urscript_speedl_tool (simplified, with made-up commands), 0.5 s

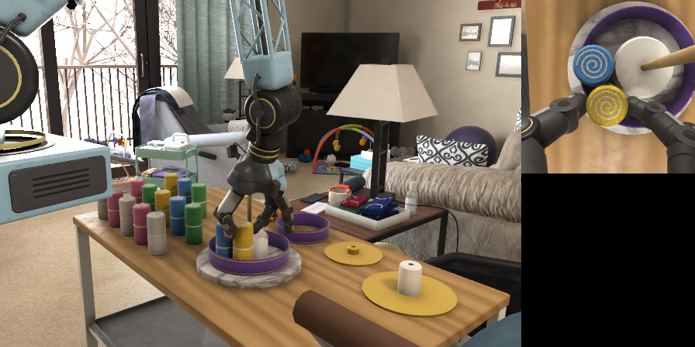R -30 355 949, -20 94 28, 80 -1 59, 38, tips 0 -33 175, 30 100 174, 0 28 178, -30 99 175. Camera 473, 0 24 97, 100 -1 0

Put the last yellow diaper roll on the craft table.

speedl(in_tool([0.044, 0.001, -0.119, 0.00, 0.00, 0.00]), a=5)
rq_move(217)
set_thumb([0.000, 0.000, 0.000])
set_index([0.000, -0.006, 0.003])
set_middle([0.000, 0.000, 0.000])
set_ring([0.000, -0.007, 0.002])
